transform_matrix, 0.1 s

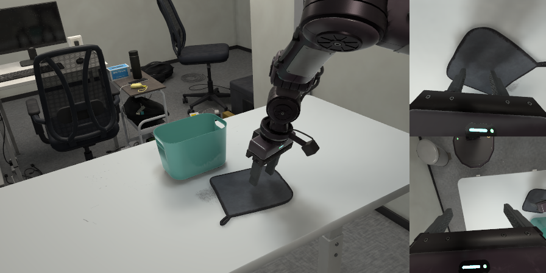R 376 20 352, 0 0 -100, 0 100 0, 110. L 516 389 37, 29 8 -95, -26 96 0, 50. Camera -121 830 536, 81 -38 -45, -47 -88 -9
right matrix: -1.000 -0.001 -0.002 0.376 -0.001 1.000 -0.002 0.020 0.002 -0.002 -1.000 0.352; gripper: 0.110
left matrix: -0.920 -0.263 0.292 0.516 -0.250 0.965 0.083 0.389 -0.303 0.003 -0.953 0.037; gripper: 0.050

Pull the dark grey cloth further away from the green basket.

right matrix: -1.000 -0.001 -0.001 0.375 -0.001 1.000 -0.001 0.020 0.001 -0.001 -1.000 0.352
left matrix: -0.920 -0.263 0.292 0.515 -0.250 0.965 0.082 0.390 -0.303 0.003 -0.953 0.030
